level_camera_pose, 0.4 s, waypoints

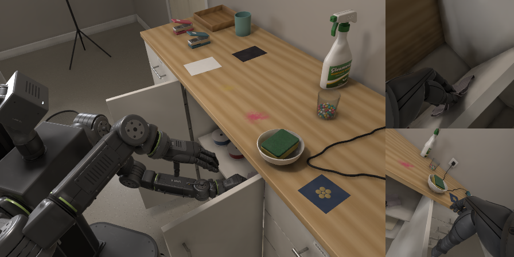R -67 579 537, 17 98 2, 98 -17 9, 81, tips 13 -10 103, 18 89 104, 3 90 105, -11 90 102, -24 88 86. L 102 1062 841, 71 69 14, -68 73 -13, 1, tips 12 -30 106, 17 -43 106, 3 -44 107, -11 -38 102, -24 -40 92. Camera 1562, -8 64 76, 99 13 0
R483645384517598502598483509081t500500500i500500500m500500500r500500500l500500500 L526765460571569514432573487001t500500500i500500500m500500500r500500500l500500500

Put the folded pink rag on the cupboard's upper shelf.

L523765464573568508432573493000t501481494i500508497m501505497l500499500
